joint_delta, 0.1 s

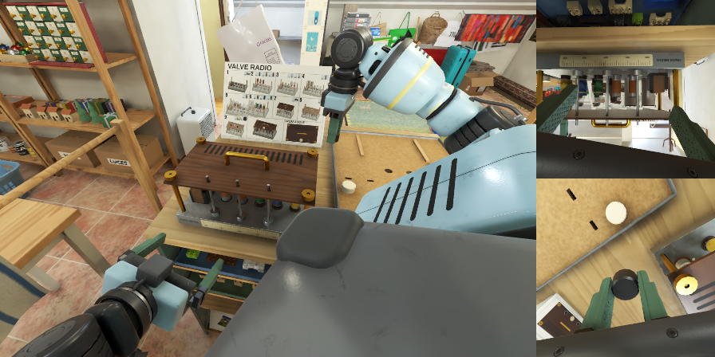R joints -29 79 78 102 88 -113 -3, 326 -609 1024, 0 -1 -100, -8 100 -1, 28. L joints 108 14 -98 117 -156 40 -130, 411 -170 954, 33 -83 -45, 94 26 20, 110. Torso joints 406. Base. Head -55 40. Camera 162 -70 1321, 44 -63 -64, -82 -57 0

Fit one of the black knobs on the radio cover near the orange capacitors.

R513542487545548503595492 B500500500 E500500
